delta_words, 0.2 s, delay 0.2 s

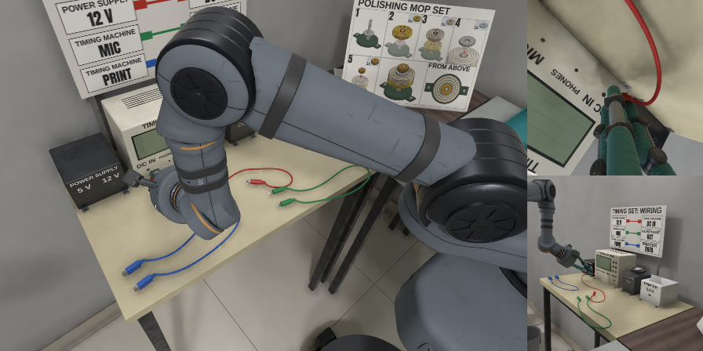R -197 583 487, -50 58 65, 35 82 -46, 15. Camera 633, 5 75 66, 100 -7 0

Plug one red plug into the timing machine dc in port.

R left 6 down 1 away 10 tipaway 0 close 5
